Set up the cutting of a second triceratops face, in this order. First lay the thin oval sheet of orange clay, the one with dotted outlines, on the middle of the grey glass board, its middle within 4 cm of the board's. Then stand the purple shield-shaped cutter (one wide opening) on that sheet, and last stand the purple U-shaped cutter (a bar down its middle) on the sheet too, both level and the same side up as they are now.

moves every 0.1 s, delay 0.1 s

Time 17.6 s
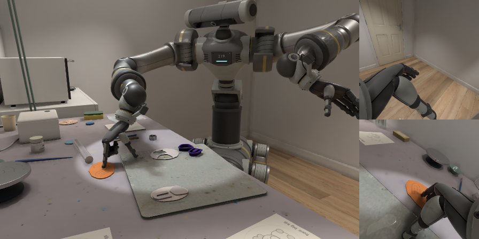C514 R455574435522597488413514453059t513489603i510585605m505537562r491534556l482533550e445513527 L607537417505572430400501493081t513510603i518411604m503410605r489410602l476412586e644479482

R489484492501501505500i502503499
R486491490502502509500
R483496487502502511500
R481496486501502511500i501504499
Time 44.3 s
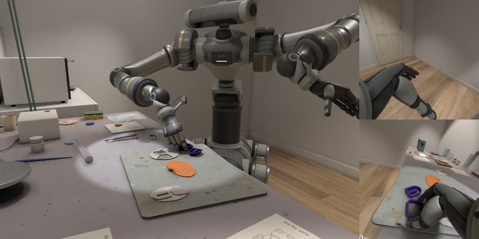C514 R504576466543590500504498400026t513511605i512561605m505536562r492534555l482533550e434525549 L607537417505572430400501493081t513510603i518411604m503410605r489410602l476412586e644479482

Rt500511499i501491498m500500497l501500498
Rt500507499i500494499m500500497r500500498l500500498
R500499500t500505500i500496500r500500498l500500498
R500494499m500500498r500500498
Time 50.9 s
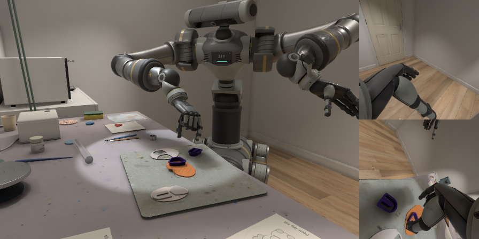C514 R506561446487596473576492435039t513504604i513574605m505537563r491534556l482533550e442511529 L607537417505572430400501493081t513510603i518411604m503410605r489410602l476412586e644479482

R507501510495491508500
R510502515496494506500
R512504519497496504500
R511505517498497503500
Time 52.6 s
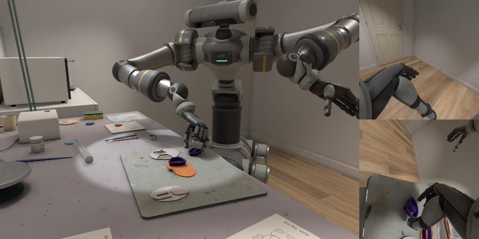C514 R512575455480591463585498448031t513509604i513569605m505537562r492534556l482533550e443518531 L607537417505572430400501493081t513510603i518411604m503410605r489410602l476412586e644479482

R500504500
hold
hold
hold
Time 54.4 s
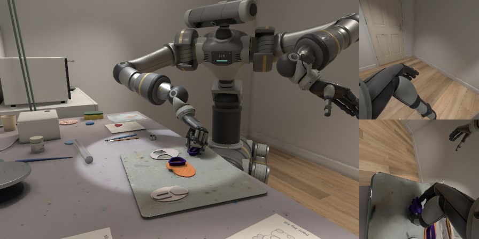C514 R512576455480591463585497448016t513519604i513558605m505537560r492534553l482533548e443519532 L607537417505572430400501493081t513510603i518411604m503410605r489410602l476412586e644479482

R500492499500499501500m500500498l500501498
R499484495t501505499i501495499r500501498
R498477490500498500500
R496478486500496500500i501494499
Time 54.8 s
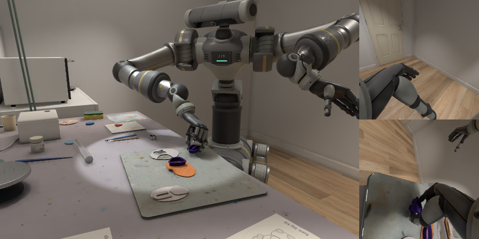C514 R512573454480590463586498449016t513519604i513558605m506537558r492534551l482534546e443516531 L607537417505572430400501493081t513510603i518411604m503410605r489410602l476412586e644479482

R495484482500492500500
R494492480501487500500
R494496477501483500500t500506500i500494499m500500499
R493498475500482500500t500506499r500500499
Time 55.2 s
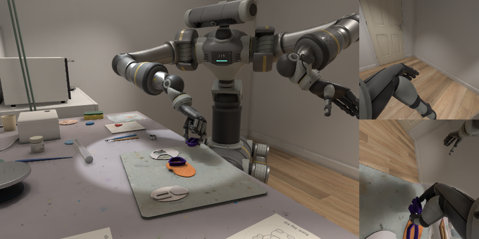C514 R510566446485591461593499462015t513519604i513558605m506537557r492535551l482534546e444508526 L607537417505572430400501493081t513510603i518411604m503410605r489410602l476412586e644479482

R493499472499482500500t500507499m500500499l500500499
R494501474500481500500t501508498i501492498m500500499r500501499
R495501479500481500500i501491498m500500498r500501498l500501498
R495502482499484499500t500509498
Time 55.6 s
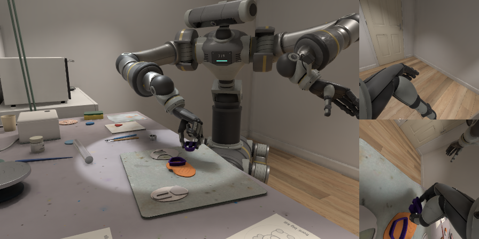C514 R507565434496591458599499488015t513520604i513557605m506537556r492535550l482534545e451512520 L607537417505572430400501493081t513510603i518411604m503410605r489410602l476412586e644479482

R495504480499489500500i501491498m500500498e521507484
R495507477500493500500m500501498r499501499l500500499e525505482
R495509477500495500500r499501499e527506482
R495511481
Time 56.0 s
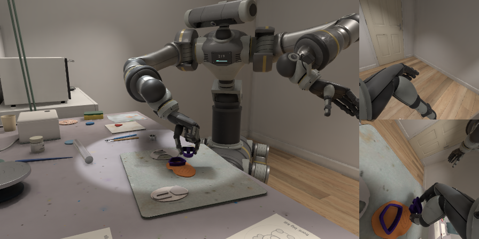C514 R505567426504591458600498503015t513520604i513557605m506537553r491536548l481535544e461516513 L607537417505572430400501493081t513510603i518411604m503410605r489410602l476412586e644480482

R496509486499499501500
R499506492
hold
R499501500500500500500
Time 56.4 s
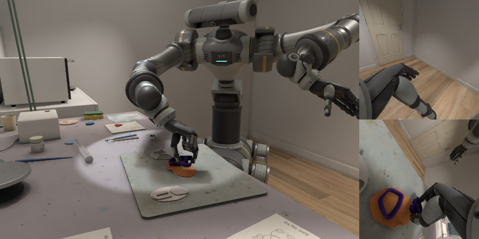C514 R504571420504590457600498505015t513520604i513557605m506538553r491536548l481535543e467517510 L607537417505572430400501493081t513510603i518411604m503410605r489410602l476412586e644480482

R499500500
hold
hold
R500502501498500500500
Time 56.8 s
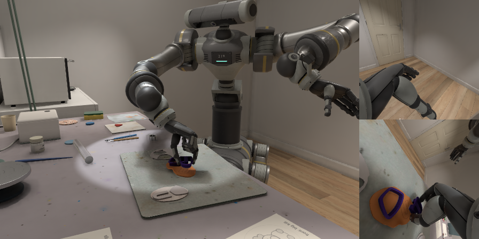C514 R504571420504590457600498505015t513520604i513557605m506538553r491536548l481535543e467517510 L607537417505572430400501493081t513510603i518411604m503410605r489410602l476412586e644480482

R500505501497500500500
R500507501495500500500
R501506500495500500500
R500507500496500500500
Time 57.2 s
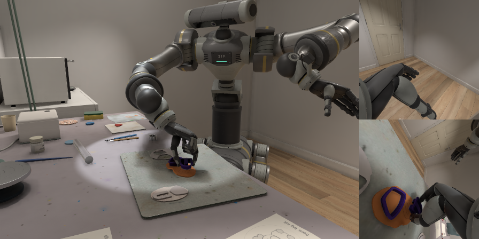C514 R504573421504588453600498505015t513520604i513557605m506538553r491536548l481535543e465520512 L607537417505572430400501493081t513510603i518411604m503410605r489410602l476412586e644480482

R500507500497500499500
R500508501
R499505500
R500503500
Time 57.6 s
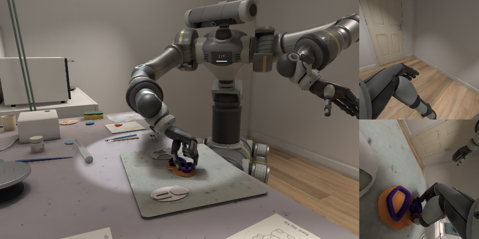C514 R504576421505586450600498506015t513520604i513557605m506538553r491536548l481535543e465522513 L607537417505572430400501493081t513510603i518411604m503410605r489410602l476412586e644480482

hold
hold
hold
Rt501507499i501492498
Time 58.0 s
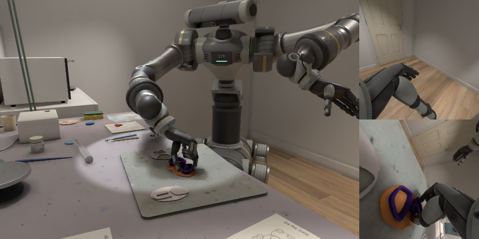C514 R504576421505586450600498506015t512520604i513557605m506538553r491536548l481535543e465522513 L607537417505572430400501493081t513510603i518411604m503410605r489410602l476412586e644480482

Rt501500500i501500500m500499504r501498502l501500501
Rt500492500i500509500m500498507r501497504l501499504
Rt501490500i500512500m500500506r500499504l501498506
Rt501489500i500511500m500500505r500500503
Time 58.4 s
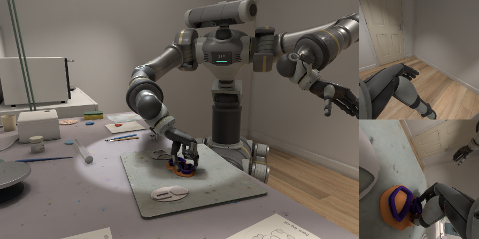C514 R504576421505586450600498506019t512517604i513562605m506536558r492534550l482534546e465522513 L607537417505572430400501493081t513510603i518411604m503410605r489410602l476412586e644480482

Rt501490500i500505500m500500504r500500502l500499503
Rr500500502
Rt501494500l500500501
Rr500500502
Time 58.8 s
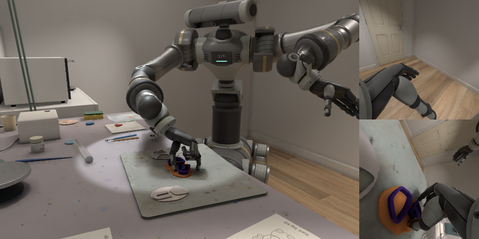C514 R504576421505586450600498506032t512508604i513569605m506536563r492534554l482532550e465522513 L607537417505572430400501493081t513510603i518411604m503410605r489410602l476412586e644480482

hold
Rt501498501
Rt501499501r500500501
hold
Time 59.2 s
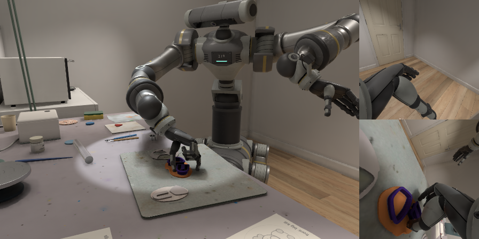C514 R504576421505586450600498506033t512507605i513569605m506536563r492534555l482533550e465522513 L607537417505572430400501493081t513510603i518411604m503410605r489410602l476412586e644480482

R499498499t502500500
R499493499
R500486500t501501500
R501478501t499502500
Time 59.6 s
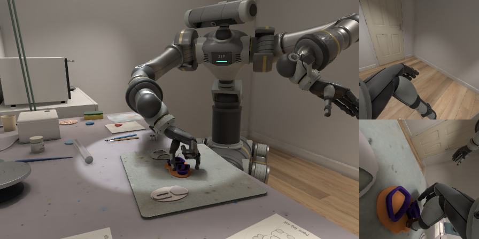C514 R504573421505586450600498505033t514507605i513569605m506536563r492534556l482533550e464521513 L607537417505572430400501493081t513510603i518411604m503410605r489410602l476412586e644480482

R500472505e487482503
R498468510e480479507
R496466518
R496468527
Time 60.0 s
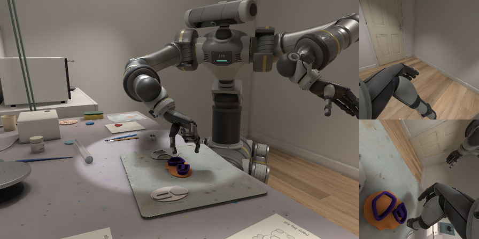C514 R504562424505586450600498505031t513509605i513569605m506536563r492534556l482533550e459515515 L607537417505572430400501493081t513510603i518411604m503410605r489410602l476412586e644479482

R495472530
R495476529
R496480525
R497484521
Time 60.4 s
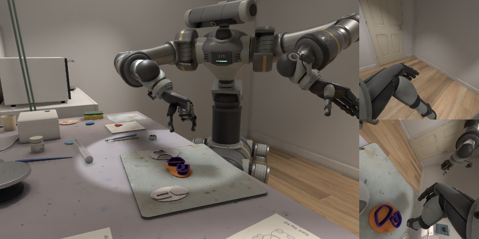C514 R501549437505586450600498505031t513509605i513569605m506536563r492534556l482533550e444507526 L607537417505572430400501493081t513510603i518411604m503410605r489410602l476412586e644479482

R497487517e488489511
R498490512
R499494508
hold
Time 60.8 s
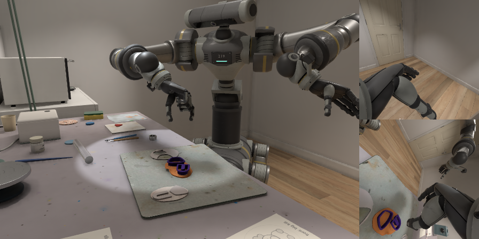C514 R501545442505586450600498505031t513509605i513569605m506536563r492534556l482533550e441504529 L607537417505572430400501493081t513510603i518411604m503410605r489410602l476412586e644479482

hold
hold
hold
R500500500
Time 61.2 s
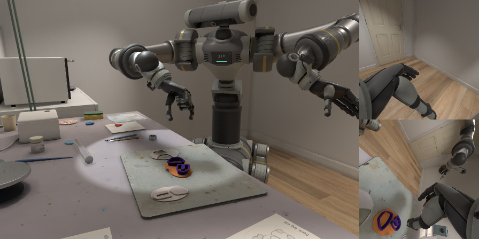C514 R501545443505586450600498506031t513509605i513569605m506536563r492534556l482533550e440504530 L607537417505572430400501493081t513510603i518411604m503410605r489410602l476412586e644480482

hold
hold
hold
hold
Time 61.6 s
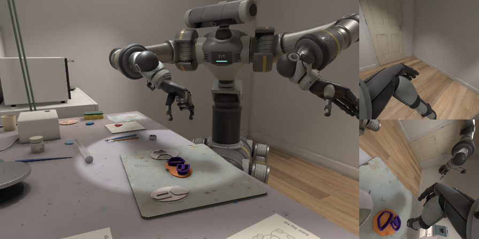C514 R501545443505586450600498506031t513509605i513569605m506536563r492534556l482533550e440504530 L607537417505572430400501493081t513510603i518411604m503410605r489410602l476412586e644480482

done
